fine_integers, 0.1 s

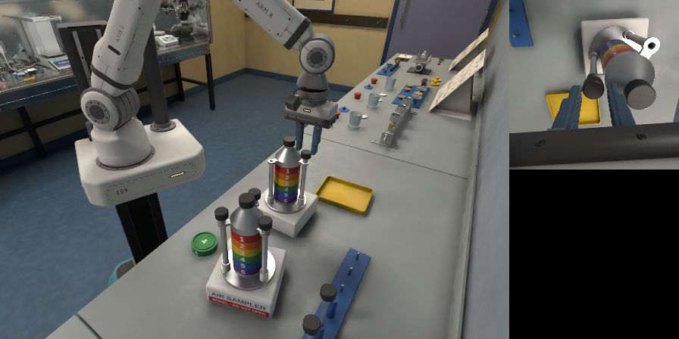R 415 387 252, 0 0 -100, -89 -45 0, 30. Base. Camera 895 -47 613, -72 42 -56, 51 86 0
41459,38687,25230,26762,-16410,-39,2974,0,0,0

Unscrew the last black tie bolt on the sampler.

41468,38692,24608,21207,-23157,-48,2974,19,1,0
